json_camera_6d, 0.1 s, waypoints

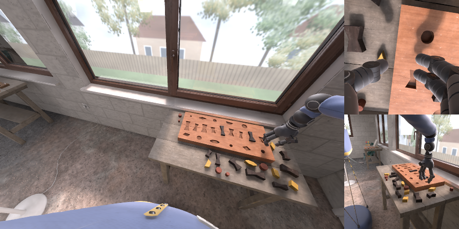R 692 198 791, 0 71 71, -98 -15 14, 45, tips 0 -35 176, 15 33 178, -15 33 178. Base. Camera 793, -1 -71 -71
{"arm": {"position": [0.692, 0.198, 0.791], "rotation": [-0.207, 0.692, -0.691, -0.978, -0.150, 0.142], "gripper": 0.045, "thumb": [0.000, -0.035, 0.176], "index": [0.015, 0.033, 0.178], "middle": [-0.015, 0.033, 0.178]}, "base": [0.000, 0.000, 0.000]}

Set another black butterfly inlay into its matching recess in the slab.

{"arm": {"position": [0.766, 0.233, 0.770], "rotation": [-0.228, 0.688, -0.689, -0.974, -0.171, 0.152], "gripper": 0.046, "thumb": [0.000, -0.036, 0.176], "index": [0.015, 0.033, 0.178], "middle": [-0.015, 0.033, 0.178]}, "base": [0.000, 0.000, 0.000]}
